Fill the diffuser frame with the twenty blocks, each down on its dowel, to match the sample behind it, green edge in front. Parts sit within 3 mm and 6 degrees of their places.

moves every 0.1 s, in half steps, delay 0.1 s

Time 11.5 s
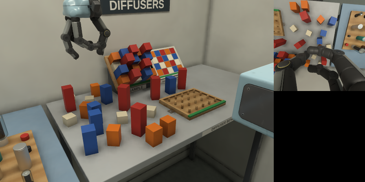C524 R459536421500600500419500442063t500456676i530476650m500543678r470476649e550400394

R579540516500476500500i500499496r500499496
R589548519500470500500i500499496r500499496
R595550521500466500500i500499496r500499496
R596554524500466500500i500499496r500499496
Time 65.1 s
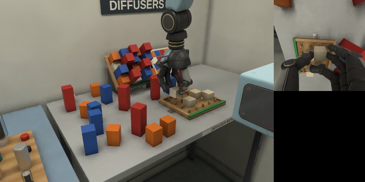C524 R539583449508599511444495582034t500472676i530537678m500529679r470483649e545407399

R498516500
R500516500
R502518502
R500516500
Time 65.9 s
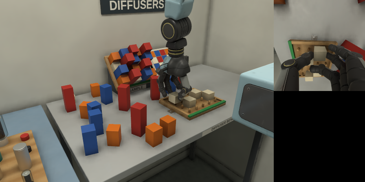C524 R538589449508599514444493582034t500472676i530537678m500529679r470483649e540412402

R500520500
R500518500
R500512498
hold
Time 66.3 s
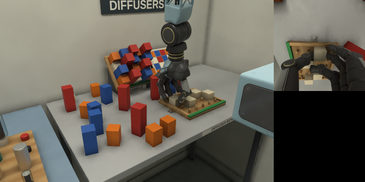C524 R538593449508599514444493582034t500472676i530537678m500530679r470483649e539415403

hold
hold
Rt500485500m500509500
Rt500486500
Rt500486500m500509500
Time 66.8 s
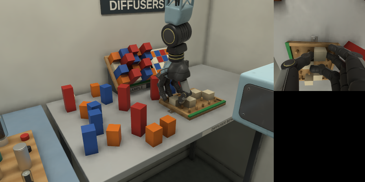C524 R538593449508599514444493582040t500469675i530537678m500532679r470483649e539415403

Rt500483500m500507500
R502502496t500481500m500502500
Rt500479501m500499500
Rt500477502
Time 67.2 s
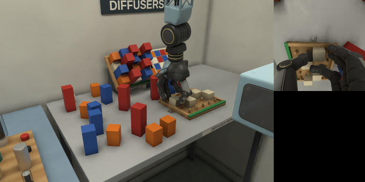C524 R538593449507599514444492582054t500463674i530537678m500540679r470483649e539415403

Rt500480503
Rt500483503
Rt500486503
Rt500488504
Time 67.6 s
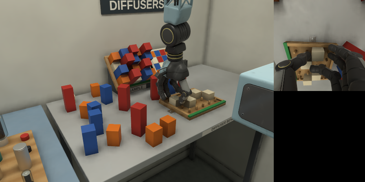C524 R537593450507599514443492582053t500461674i530537678m500538679r470483649e539414403

Rt500489504
R507504492
R506496494
R506484494t500485502
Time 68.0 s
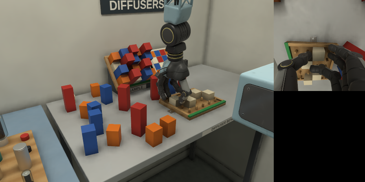C524 R537592449508599514444493582052t500463676i530537678m500538679r470483649e539414403

R507468492t500485500
R500452498t500498499
R496438500500496500500t500506498m500500499
R492428499498490500500t500508499
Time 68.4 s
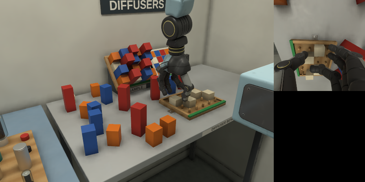C524 R538583448507599514443493582062t500452677i530537678m500538679r470483649e543407398

R482430505498486500500t500507499
R465440509500484498500
R441460511500482498500
R421476510498478498500
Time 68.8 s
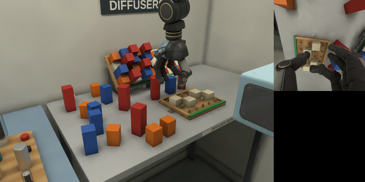C524 R531571449506599515434493575056t500459676i530537678m500538678r470483649e548400391

R407488513498474500500
R395494514500470500500
R390498515500466500500
R388500517500464500500
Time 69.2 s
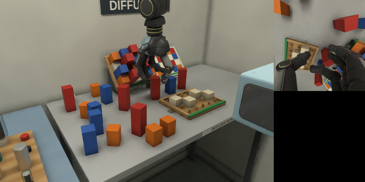C524 R510569452504599515420495559056t500459676i530537678m500538678r470483649e543403391

R394498522500462500500
R398496522498462500500
R398494520498462500500
R400496518500462500500
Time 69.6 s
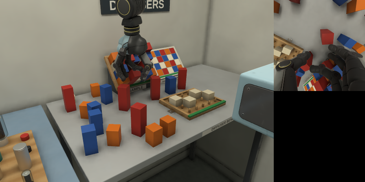C524 R489568457502599514407496536056t500459676i530537678m500538678r470483649e538409396

R398498518500462500500
R398498516500462500500
R396500516500462500500
R394500516500460500500
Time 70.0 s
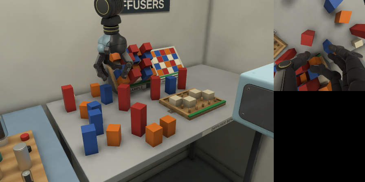C524 R468568460499599514400497509056t500459676i530537678m500538678r470483649e533417401

R391498513500462500500
R390496516500464500500
R390498515500464502500
R392500520500466502500
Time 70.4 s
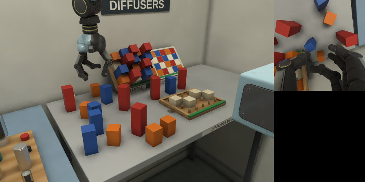C524 R445567463496599512402498483056t500459676i530537678m500538678r470483649e526428406

R396502520500470500500
R400506516500472500500
R415520509500476502500
R433538507500482502500
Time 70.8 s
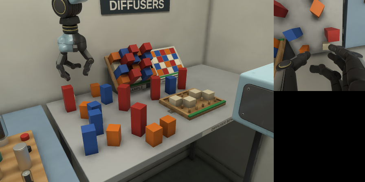C524 R425569466494599510407498463056t500459676i530537678m500538678r470483649e517444410

R454558504502486502500
R470574502502490502500
R486580501
R498576504
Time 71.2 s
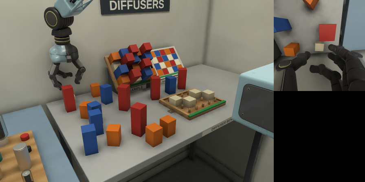C524 R417583467493599510410498456056t500459676i530537678m500538678r470483649e511458412

R502564502
R500552500
R500538498
R500528500500500500500
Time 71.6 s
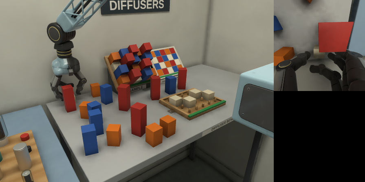C524 R417594467493599510410498457056t500459676i530537678m500538678r470483649e509466413

R500514502
hold
hold
hold
hold
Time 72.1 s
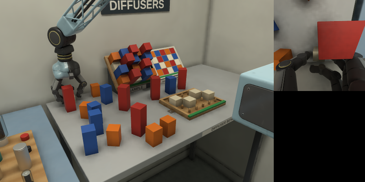C524 R417596468493599510410498456056t500459676i530537678m500538678r470483649e509467413

Rt500512500m500491500
hold
Rm500491500
Rt500505500m500492500
Rt500503500m500492500
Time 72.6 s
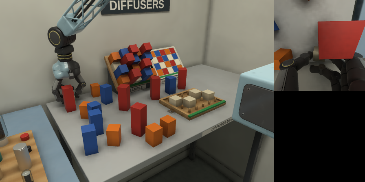C524 R417596468493599510410498457037t500469676i530537678m500530679r470483649e509467413

Rt500505500m500490499
Rt500507499m500488498
Rt500509498m500487496
Rt500511497m500487496
Rt500513496
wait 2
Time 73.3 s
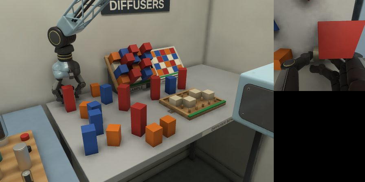C524 R417596468493599510410498457034t500470676i530537678m500528679r470483649e509467413

R500490498
R500478498
R500462498
R502450498
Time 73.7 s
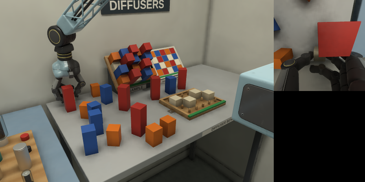C524 R417593467493599510410498456034t500471676i530537678m500529679r470483649e510464412

R504430500
R506416500
R512410499
R522418496500498500500
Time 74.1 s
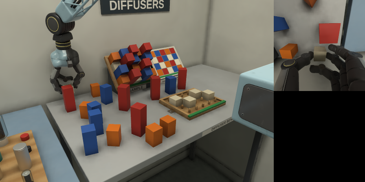C524 R418579467493599510410498457034t500471676i530537678m500529679r470483649e513453411

R542432495
R563448493498498500500
R583468488
R597482486498498498500
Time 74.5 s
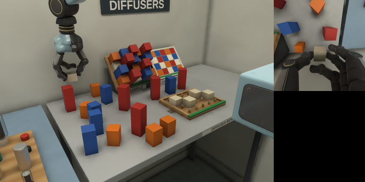C524 R428566466492599510411497455034t500471676i530537678m500529679r470483649e523437410

R608492484498498498500
R612494485498496500500
R612498483
R612498483
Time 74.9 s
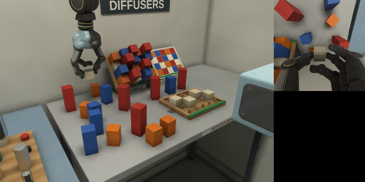C524 R450564463492599510412497453034t500471676i530537678m500529679r470483649e536423410

R612500481498498498500
R612502481498496498500
R612502485498496500500
R609498487498496500500
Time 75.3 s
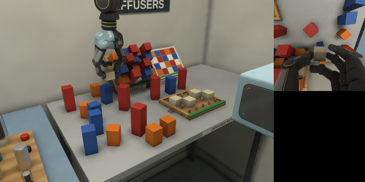C524 R473565459491599510413497452034t500471676i530537678m500529679r470483649e549412408

R609496486
R608496482498496500500
R608498480
R606496482498496500500
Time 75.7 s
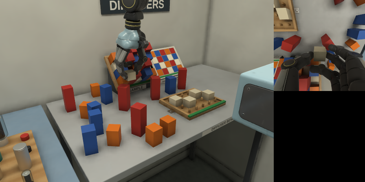C524 R495564455490599509414496449034t500471676i530537678m500529679r470483649e562404407

R606498484
R605498486498498498500
R607498486498498500500
R610496485498496500500
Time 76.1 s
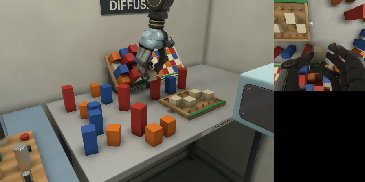C524 R517564452490599508415496448034t500471676i530537678m500529679r470483649e575399405

R610498484
R608500484498498500500
R608502482498498500500
R610502482
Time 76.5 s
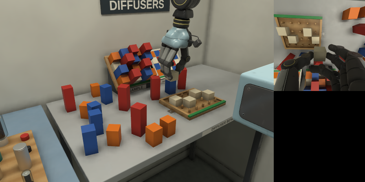C524 R541564449490599507416495446034t500471676i530537678m500529679r470483649e590395402

R606500484498498500500
R595502485
R581514486498498498500
R563530487500498498500
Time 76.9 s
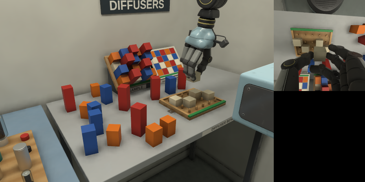C524 R560564446489599507417494445034t500471676i530537678m500529679r470483649e603393400

R543546489
R527558494
R512560497
R502556498
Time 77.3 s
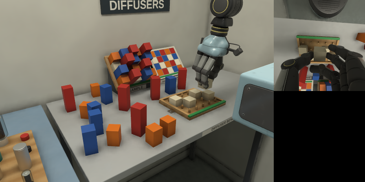C524 R568574444489599506417495444034t500471676i530537678m500529679r470483649e601398408

R498544500
R500532498
R502518498500500500500
hold
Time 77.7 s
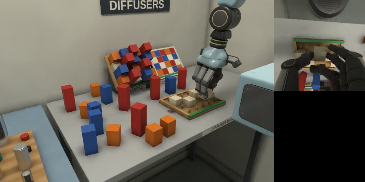C524 R568583444490599506417495444034t500471676i530537678m500529679r470483649e597403414

hold
hold
hold
R500502498502500500500
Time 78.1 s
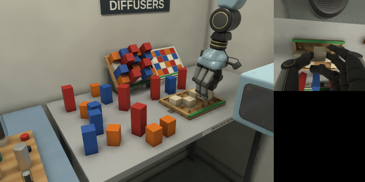C524 R568583444490599506417495444034t500471676i530537678m500529679r470483649e597403414

R498506498504500500500
R496512498
R498514498502500500500
R500518500
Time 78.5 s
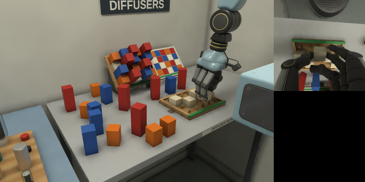C524 R567585443489599508417496444034t500471676i530537678m500529679r470483649e593404415

R498518502
R498518502
R498514502
R500512500
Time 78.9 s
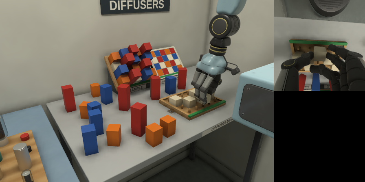C524 R567588444489599508417496444034t500471676i530537678m500529679r470483649e590407418

R502512502
R502514502
R500516502
R498514502
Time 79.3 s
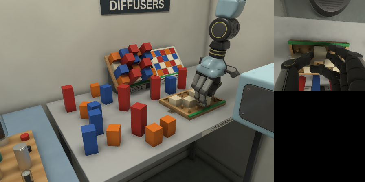C524 R567591444489599508417496444034t500472676i530537678m500529679r470483649e588409420

hold
R500502500
hold
hold
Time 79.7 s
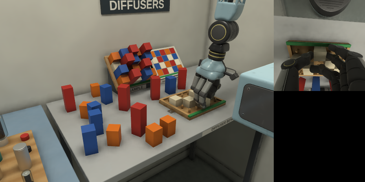C524 R567593444489599508417496444034t500472676i530537678m500529679r470483649e587410420

hold
Rt500485500m500509500
Rt500486500
Rt500486499m500509500
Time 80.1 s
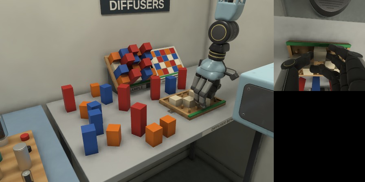C524 R567593444489599508417496444041t500467676i530537678m500532679r470483649e587410420

Rt500484499m500507500
Rt500488500m500502500
Rt500498500m500500499
Rt500505501
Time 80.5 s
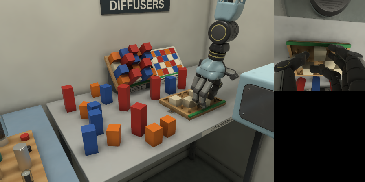C524 R567593444489599508417496444063t500452675i530537678m500539679r470483649e587410420

hold
Rt500505501
Rt500503500
hold
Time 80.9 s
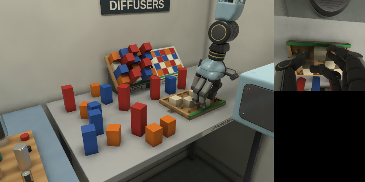C524 R567593444489599508417496444056t500458676i530537678m500538678r470483649e587410420

hold
R500490500
R500480498500502500500
R496472494498506502500
R489472487498514502500
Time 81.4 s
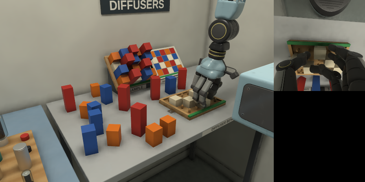C524 R567590444489599508417496445056t500459676i530537678m500538678r470483649e589408418

R478478478496522500500
R464486467496526500500
R457494463496532500500
R457496461494536500500
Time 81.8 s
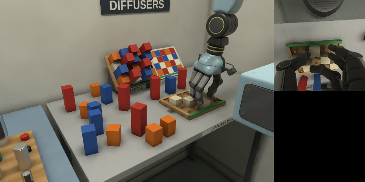C524 R562586439490599508409494459056t500459676i530537678m500538678r470483649e582404413

R459496461494538500500
R461496465494538500500
R460496467494536500500
R462496467494536502500
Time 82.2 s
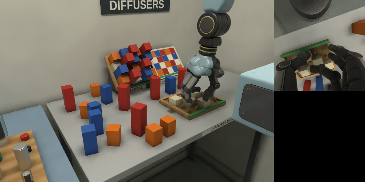C524 R554585431492599506401493485056t500459676i530537678m500538678r470483649e572403408

R466496467494538502500
R471498466494538500500
R469500465494538500500
R467500465494536500500
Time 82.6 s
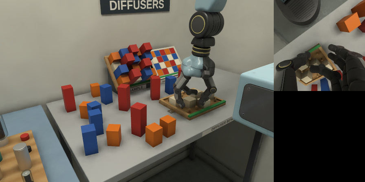C524 R546585423494600504402493516056t500459676i530537678m500538678r470483649e564402404

R466500467494536502500
R466500467494538502500
R465500465494538502500
R461498465494536500500
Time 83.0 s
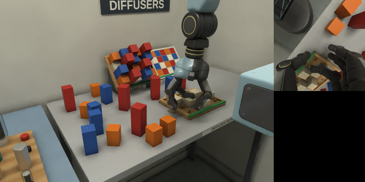C524 R540585417494600502408494539056t500459676i530537678m500538678r470483649e558402401

R461498465494536500500
R461498465494538500500
R459498463494538502500
R457496459494536502500
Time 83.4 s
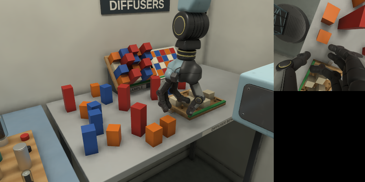C524 R532584410494600499422496562056t500459676i530537678m500538678r470483649e551401396

R459496461494532502500
R463500465496526500500
R474512476498518500500
R485524487498510500500
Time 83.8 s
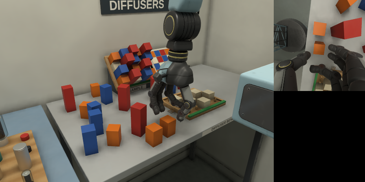C524 R524584402494600498437498578056t500459676i530537678m500538678r470483649e545402391

R496530496
R500526500
R500516500
hold
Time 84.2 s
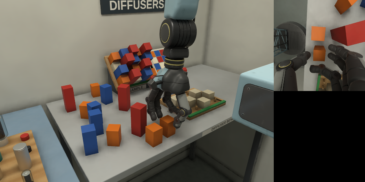C524 R523590401494600497439499579056t500459676i530537678m500538678r470483649e542406396

hold
hold
Rt500512500m500491500
hold
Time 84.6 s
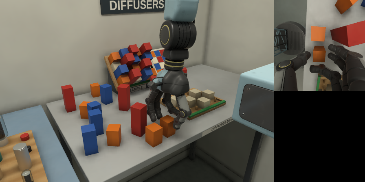C524 R523590401494600497439498579055t500459676i530537678m500538678r470483649e543406396

Rm500491500
Rm500492500
Rt500503500m500492499
Rt500505500m500490499
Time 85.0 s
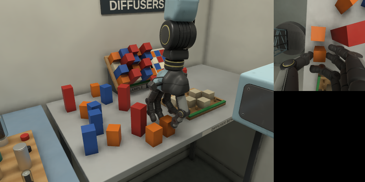C524 R523590401494600497439498579036t500469676i530537678m500529679r470483649e543406396

Rt500507499m500489498
Rt500509499m500488497
Rt500510498m500487496
Rt500512497
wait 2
R500490500
R502480502
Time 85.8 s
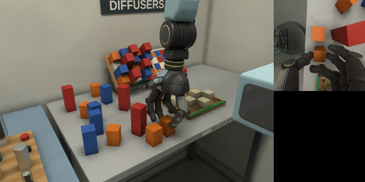C524 R523589401494600497439498579034t500471677i530537678m500529679r470483649e543406396

R506470504
R511466509500502500500
R520470522
R531476535500502500500
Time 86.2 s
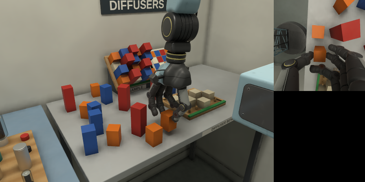C524 R525583403493600497440498580034t500471677i530537678m500529679r470483649e547400392

R544482548502504502500
R554482554
R561480561502504500500
R565480565502504500500
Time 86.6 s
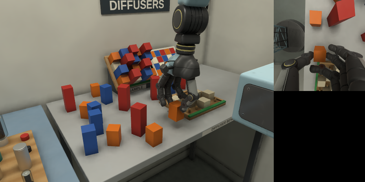C524 R535579414492600498442497581034t500471677i530537678m500529679r470483649e558398395

R561478567502506500500
R557478565e544488505
R546480554500504500500e532490503
R537484543e526494502
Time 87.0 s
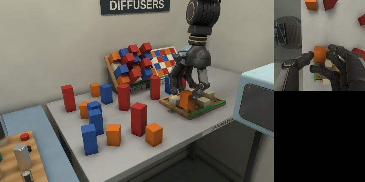C524 R547575426492600499444496583034t500471677i530537678m500529679r470483649e569395397

R528492532
R521502520
R509512509502500500500
R502518504
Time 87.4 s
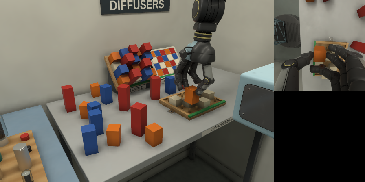C524 R551575431492600499445496583034t500471677i530537678m500529679r470483649e572396399

R500514502
hold
hold
hold
